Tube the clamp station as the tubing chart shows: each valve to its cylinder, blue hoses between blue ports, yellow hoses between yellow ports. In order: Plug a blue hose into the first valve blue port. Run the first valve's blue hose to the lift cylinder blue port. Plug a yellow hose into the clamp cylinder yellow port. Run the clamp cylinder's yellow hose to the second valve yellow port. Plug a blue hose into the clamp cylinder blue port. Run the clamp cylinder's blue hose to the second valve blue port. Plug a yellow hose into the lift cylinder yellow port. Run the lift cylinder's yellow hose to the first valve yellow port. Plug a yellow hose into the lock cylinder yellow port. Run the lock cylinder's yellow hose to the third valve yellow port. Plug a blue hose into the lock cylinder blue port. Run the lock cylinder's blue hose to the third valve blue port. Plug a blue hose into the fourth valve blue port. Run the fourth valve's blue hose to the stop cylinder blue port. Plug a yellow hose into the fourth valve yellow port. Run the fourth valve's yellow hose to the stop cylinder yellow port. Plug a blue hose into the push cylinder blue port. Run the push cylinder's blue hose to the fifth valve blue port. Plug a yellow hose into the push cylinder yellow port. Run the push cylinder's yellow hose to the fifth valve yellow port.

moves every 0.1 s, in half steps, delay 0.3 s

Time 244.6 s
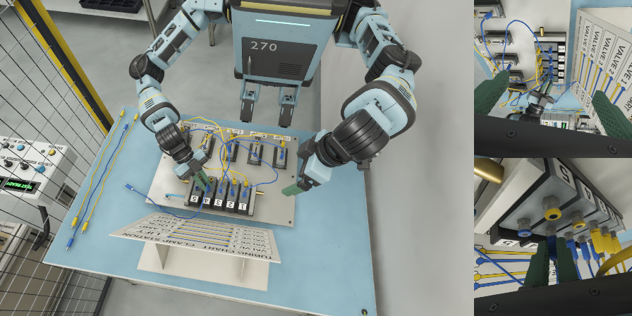C559 R478707344552570451569500572011e419667442 L538644325465593514461500408110e598610380

hold
R500502498502502502500
R500498500
hold
hold
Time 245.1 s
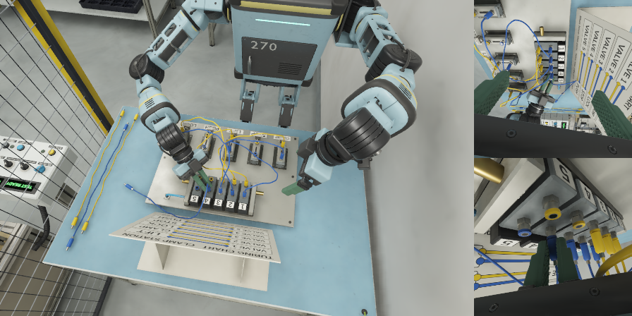C559 R478707344552570450569500572011e420667442 L538644326465593514461499408110e598610381

hold
R500498500500500500517
hold
hold
hold
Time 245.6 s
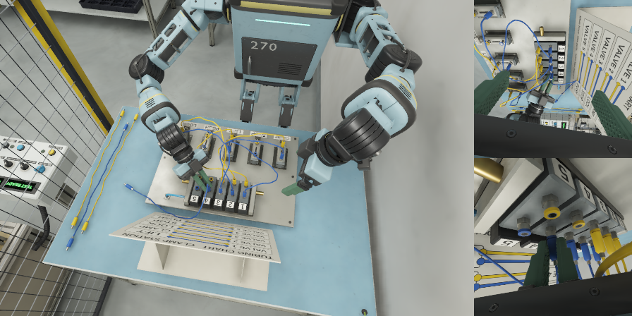C559 R478707344551571451570500572011e420667442 L538644326465593514461499408110e598610381

R498498502
R491482507
R484460514500498502500
R478434519505498505500
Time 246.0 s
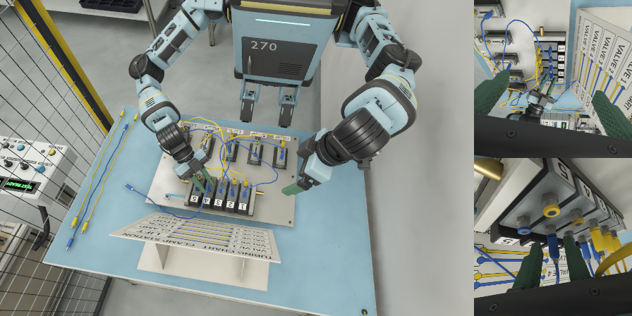C559 R478707344551571451570500572028e420666442 L538644326465593514461499408110e598610381

R480420519511496511500
R485414512516492518500
R489420508521488525500
R484424504524486527500
